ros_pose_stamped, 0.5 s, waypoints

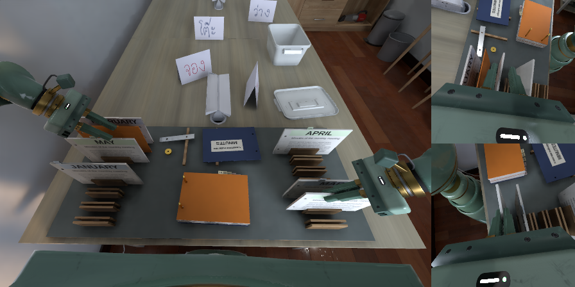R 288 -269 915, 0 64 -77, 100 1 0, 5. L 442 313 945, 1 -64 -77, -100 -1 -1, 26. Base. Head 2 56. Camera 144 2 1342, 56 2 -83, 3 -100 0
right_pose: {position: {x: 0.2878, y: -0.2693, z: 0.9152}, orientation: {x: -0.660, y: -0.669, z: -0.241, w: 0.241}}
right_gripper: {position: 0.0046}
left_pose: {position: {x: 0.4418, y: 0.3132, z: 0.9450}, orientation: {x: 0.669, y: -0.661, z: 0.245, w: 0.238}}
left_gripper: {position: 0.0256}
base: {forward: 0.0000, left: 0.0000, turn_left: 0.000}
head: {pan: 0.032, tilt: 0.980}

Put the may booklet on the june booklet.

right_pose: {position: {x: 0.2903, y: -0.2578, z: 1.0581}, orientation: {x: -0.672, y: -0.659, z: -0.220, w: 0.257}}
right_gripper: {position: 0.0000}
left_pose: {position: {x: 0.4418, y: 0.3135, z: 0.9449}, orientation: {x: 0.669, y: -0.660, z: 0.245, w: 0.238}}
base: {forward: 0.0000, left: 0.0001, turn_left: 0.000}
